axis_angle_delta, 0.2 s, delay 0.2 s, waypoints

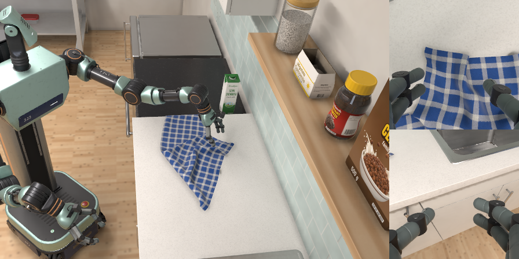R 734 -256 1012, 74 34 -58, 42 -91 0, 50, tips 0 -34 146, 12 33 147, -12 33 147. L 772 433 989, 44 15 -89, 25 -97 -4, 76, tips 0 47 145, 12 -46 146, -12 -46 146. Camera 1348 -702 2194, -38 62 -68, 80 59 9

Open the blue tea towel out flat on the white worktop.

right position: 0.0 -0.1 0.0; rotation: 0.94 -0.33 0.01 0.1; thumb: 0.0 0.0 0.0; index: 0.0 0.0 0.0; middle: 0.0 0.0 0.0
left position: 0.0 0.5 0.0; rotation: 0.38 -0.02 0.93 1.2; thumb: 0.0 0.0 0.0; index: 0.0 0.0 0.0; middle: 0.0 0.0 0.0
